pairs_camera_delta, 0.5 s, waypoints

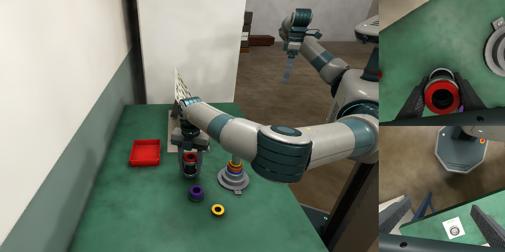R 472 -238 1081, -1 86 51, -43 46 -78, 128. L 3 166 849, -1 86 51, 95 16 -25, 54. Base. Camera 616, 1 -86 -51

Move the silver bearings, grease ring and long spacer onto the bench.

R: position x=+0 y=+0 z=+0 rotation rx=+0.0 ry=+0.0 rz=+0.0 | L: position x=+0 y=+18 z=+11 rotation rx=+0.1 ry=-0.1 rz=+0.1 grip=-10 | base forward=+0 left=+0 turn_left=+0.0
